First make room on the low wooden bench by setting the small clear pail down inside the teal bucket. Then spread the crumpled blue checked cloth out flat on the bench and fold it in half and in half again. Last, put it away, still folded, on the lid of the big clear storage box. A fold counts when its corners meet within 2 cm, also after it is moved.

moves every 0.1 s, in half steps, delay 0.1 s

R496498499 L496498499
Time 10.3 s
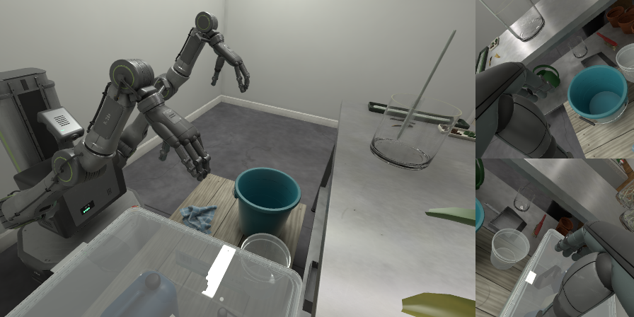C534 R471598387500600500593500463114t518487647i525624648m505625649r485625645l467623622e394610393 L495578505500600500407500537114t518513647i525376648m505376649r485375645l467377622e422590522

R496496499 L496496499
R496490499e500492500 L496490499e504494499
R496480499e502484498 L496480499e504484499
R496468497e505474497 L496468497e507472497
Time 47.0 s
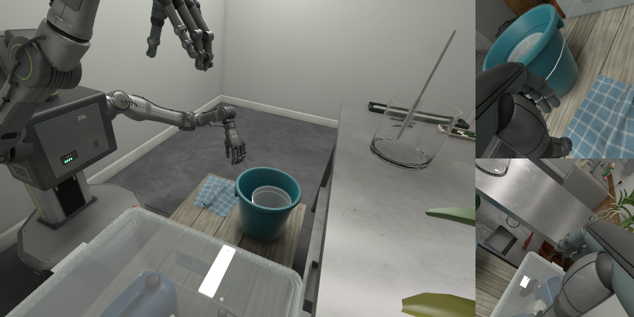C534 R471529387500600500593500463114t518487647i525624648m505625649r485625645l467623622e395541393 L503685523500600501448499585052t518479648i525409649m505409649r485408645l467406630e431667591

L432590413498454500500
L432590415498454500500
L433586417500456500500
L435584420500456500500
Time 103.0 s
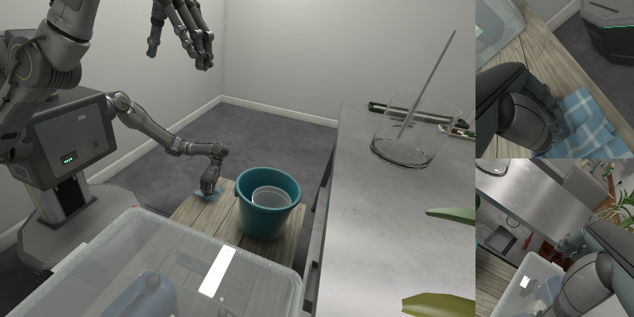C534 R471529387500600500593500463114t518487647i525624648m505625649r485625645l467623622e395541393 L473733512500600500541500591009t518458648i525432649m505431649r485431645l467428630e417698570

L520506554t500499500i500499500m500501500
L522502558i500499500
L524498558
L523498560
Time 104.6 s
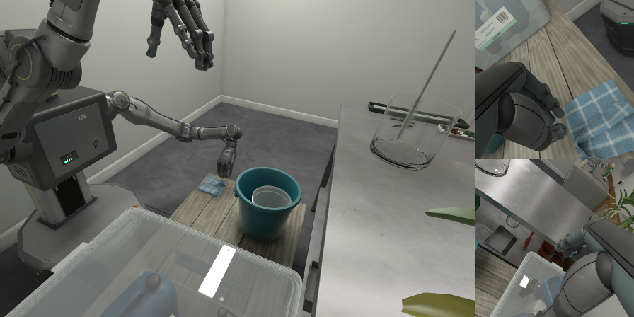C534 R471529387500600500593500463114t518487647i525624648m505625649r485625645l467623622e395541393 L495710527500600500528501596008t518457648i525432649m505432649r485431645l467429630e431678581

L536444461500486498500
L520468477
L510482489
hold
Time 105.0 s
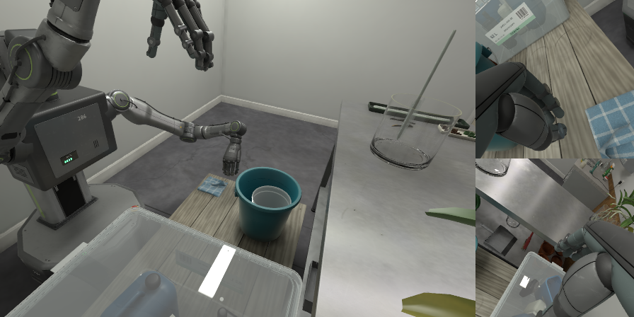C534 R471529387500600500593500463114t518487647i525624648m505625649r485625645l467623622e395541393 L501702520500600500521500598008t518457648i525432649m505432649r485431645l467429630e438674575

hold
hold
L478520499500502500500
L456544497500504500500
L428572495500508500500
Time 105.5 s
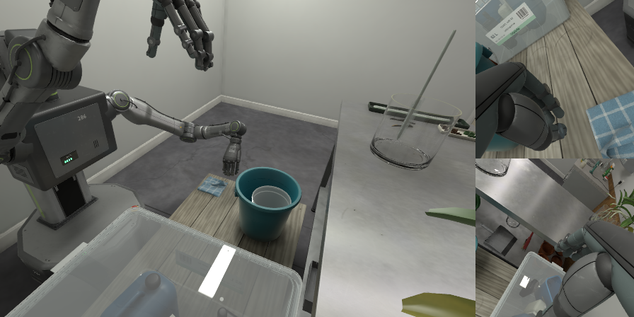C534 R471529387500600500593500463114t518487647i525624648m505625649r485625645l467623622e395541393 L500703520500600500521500598008t518457648i525432649m505432649r485431645l467429630e438674575

L414588495500510500500
L410596495500510500500
L415596498500510500500
L435590502
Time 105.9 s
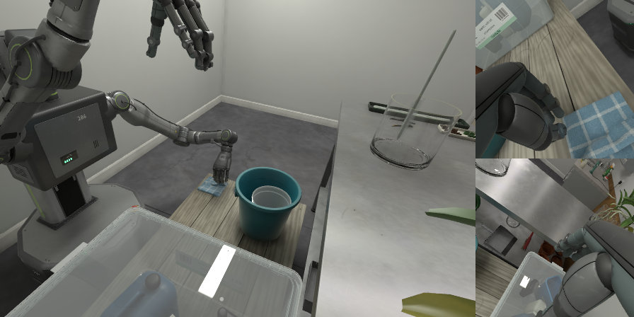C534 R471529387500600500593500463114t518487647i525624648m505625649r485625645l467623622e395541393 L487718520500600500526500597008t518457648i525432649m505432649r485431645l467429630e428684578

L454582507
L473564518500502502500
L485548530
L495528544
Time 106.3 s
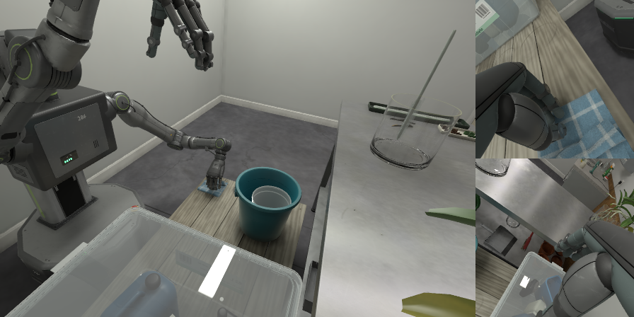C534 R471529387500600500593500463114t518487647i525624648m505625649r485625645l467623622e395541393 L479732522500600500528500596008t518457648i525432649m505432649r485431645l467429630e417692579

L502514557
L505504561
L506498566
L506498566
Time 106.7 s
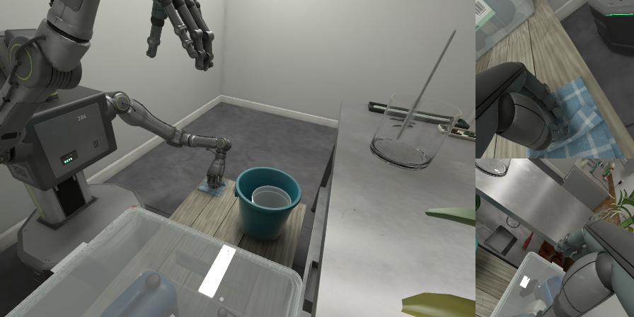C534 R471529387500600500593500463114t518487647i525624648m505625649r485625645l467623622e395541393 L480734530500600500528500596008t518457648i525432649m505432649r485431645l467429630e416690584

L506496566
L506498566
L504496565
L505492563
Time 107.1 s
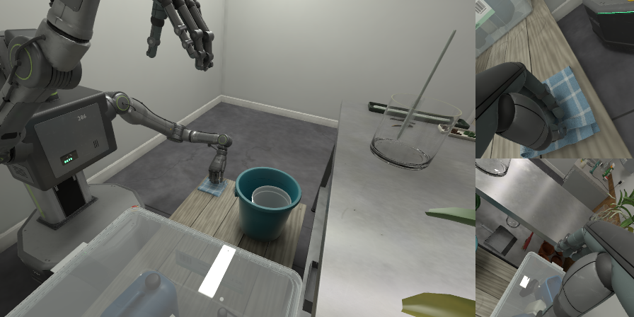C534 R471529387500600500593500463114t518487647i525624648m505625649r485625645l467623622e395541393 L481734542499600500528500596008t518457648i525432649m505432649r485431645l467429630e415685591

L505480559
L512458544
L519432523
L536414487500496498500
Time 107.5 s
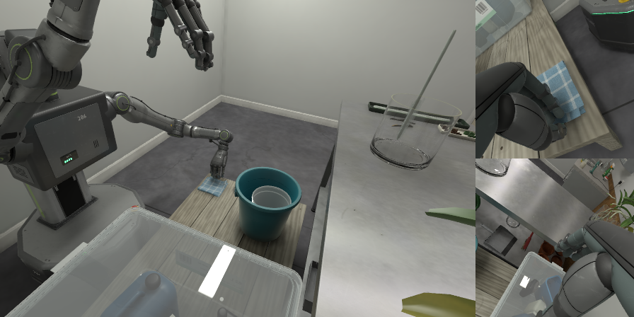C534 R471529388500600500593500463114t518487647i525624648m505625649r485625645l467623622e395541393 L483729550500600500528500596008t518457648i525432649m505432649r485431645l467429630e416679597

L549406455500494500500
L563408429500492500500
L571412416500492500500
L574416410500492500500
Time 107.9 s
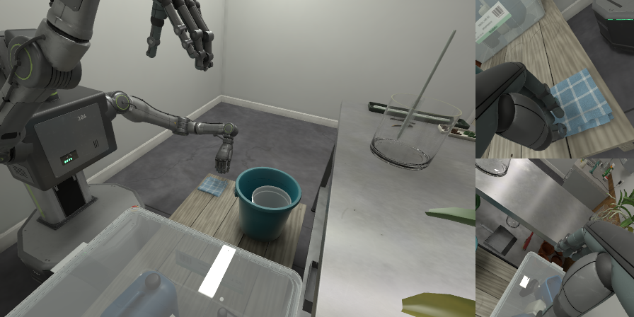C534 R471529387500600500593500463114t518487647i525624648m505625649r485625645l467623622e395541393 L492714541500600500525501597008t518457648i525432649m505432649r485431645l467429630e426674590

L570420413500492500500
L557434430500492498500
L540452447
L523472471
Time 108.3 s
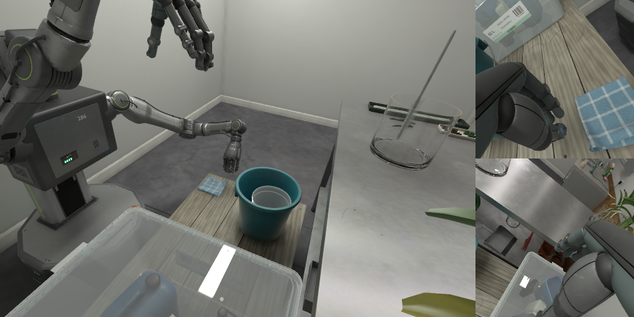C534 R471529387500600500593500463114t518487647i525624648m505625649r485625645l467623622e395541393 L502704530500600500521500598008t518457648i525432649m505432649r485431645l467429630e436672581

hold
hold
L498496498500500500500
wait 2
L479516495500504500500t500503500i500497500m500497500r500497500l500497500
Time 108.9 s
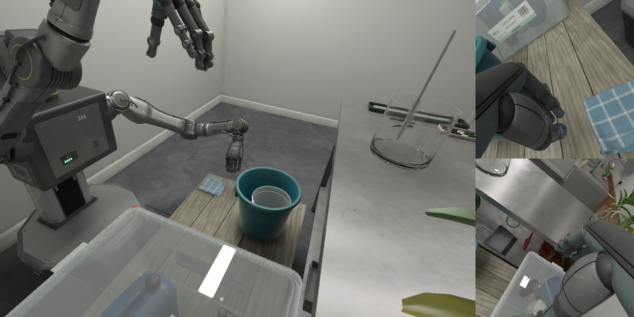C534 R471529387500600500593500463114t518487647i525624648m505625649r485625645l467623622e395541393 L504702527500600500520500598008t518457648i525432649m505432649r485431645l467429630e439671577

L455534491500508500500t500507500i500493500m500493500r500493500l500493500
L427558485500512500500t500510500i500490500m500490500r500490500l500492500
L410572482500516500500t500511500i500489500m500489500r500489500l500491500
L400582479500518500500t500508500i500492500m500492500l500492500
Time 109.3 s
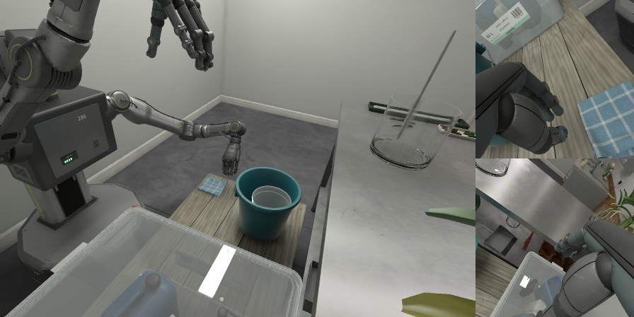C534 R471529387500600500593500463114t518487647i525624648m505625649r485625645l467623622e395541393 L499706526500600500524500597020t518463648i525426649m505425649r485424645l467422630e435675579

L398588479500518500500
L410590480500516500500
L427590485500514500500
L453584491
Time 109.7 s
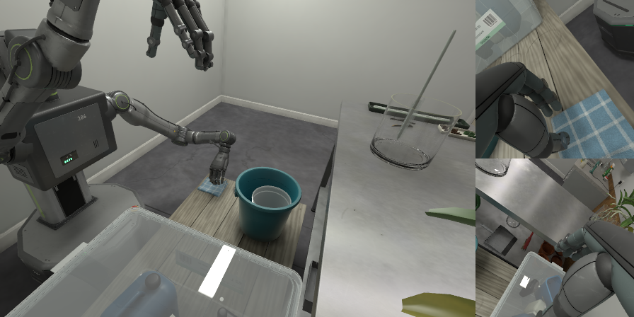C534 R471529387500600500593500463114t518487647i525624648m505625649r485625645l467623622e395541393 L481723523501600500534500594035t518471648i525418649m505417649r485417645l467415630e421689580

L473574494
L488554496
L496534499
L498516498
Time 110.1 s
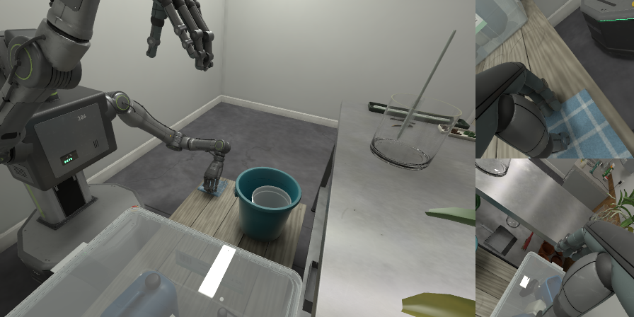C534 R471529387500600500593500463114t518487647i525624648m505625649r485625645l467623622e395541393 L477734522500600500537500593036t518471648i525418649m505417649r485417645l467415630e416694578

hold
hold
L500508502i500498501
hold
Li501497501m500498501
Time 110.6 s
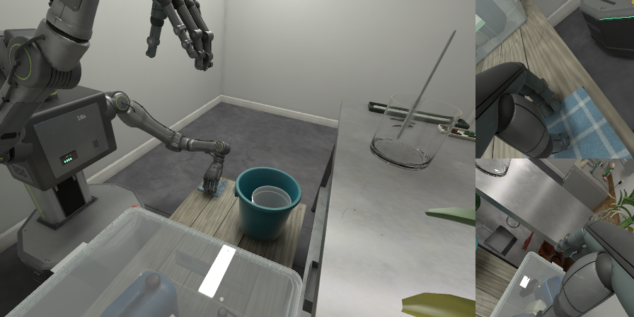C534 R471529387500600500593500463114t518487647i525624648m505625649r485625645l467623622e395541393 L477735522500600499537500593035t518471648i525419649m505418649r485417645l467415630e416694577

L500508502t500495500i500501501m500502501r500504500l500503500
L501508504i500503501m500504501r500505500l500505500
L501508506t500495500i500504500m500504500r500505500
L503508509t500494500i500506500m500505500r500505500l500505500
L502508510i500506500m500506500r500505500l500506500
